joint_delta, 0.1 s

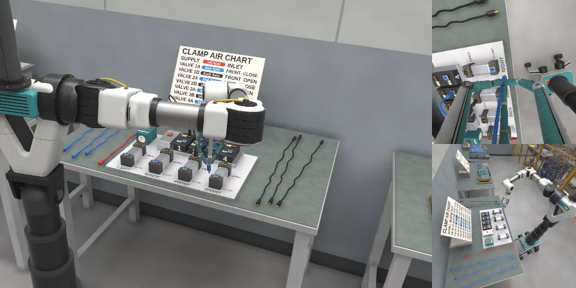R joints 75 97 -86 113 -92 70 65, 377 -448 990, 15 5 -99, -66 75 -6, 3, tips 0 -9 199, 6 4 198, -7 5 200. Torso joints 452. Base. Camera -934 -678 1803, 86 14 -48, 18 -98 5

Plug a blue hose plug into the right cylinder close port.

R496462507426512503449497t500508497i494496497m510494496 B500500500
